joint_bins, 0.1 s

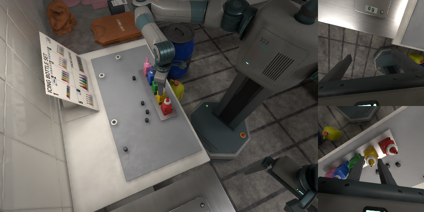R joints 76 62 -76 132 -94 95 -51, 449 -302 131, 0 0 -100, 86 51 0, 43. L joints 88 46 -63 110 -82 115 -114, 551 262 297, 0 0 -100, 0 -100 0, 128. Torso joints 711. Base. Camera 826 55 876, -35 -35 -87, -73 69 2

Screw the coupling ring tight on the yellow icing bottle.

128 128 128 128 128 128 96 86 128 128 128 128 128 128 128 255 128 128 128 128
